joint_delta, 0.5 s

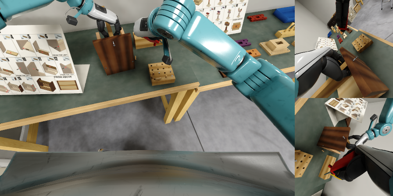R joints 65 15 -58 109 22 -85 -15, 550 -19 1056, 64 -33 -69, 39 92 -8, 35, tips 16 22 124, 21 72 125, 5 72 125. L joints 96 29 -100 58 123 -54 -57, 626 154 992, 8 3 -100, -30 96 0, 11, tips 15 -31 124, 22 -58 125, 2 -57 125. Torso joints 329. Base. Head 0 62. Camera 125 0 1365, 47 0 -88, 0 -100 0

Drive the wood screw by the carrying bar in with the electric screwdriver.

R497560440610483513416485t502537487i499475492m500488496 L500500500500500500500489t505455474i498525487m503518489 B500500500
